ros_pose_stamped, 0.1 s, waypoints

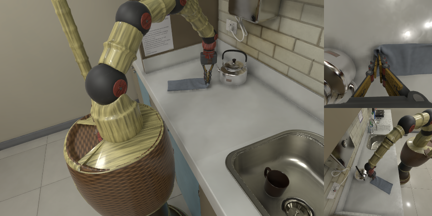R 610 433 930, -5 2 -100, -93 38 6, 4. Camera 59 -608 1654, 17 77 -61, 94 -32 -15
pose: {position: {x: 0.6096, y: 0.4325, z: 0.9301}, orientation: {x: 0.559, y: -0.829, z: -0.022, w: 0.018}}
gripper: {position: 0.0037}

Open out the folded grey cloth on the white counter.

pose: {position: {x: 0.6091, y: 0.4329, z: 0.9298}, orientation: {x: 0.559, y: -0.829, z: -0.023, w: 0.020}}
gripper: {position: 0.0279}
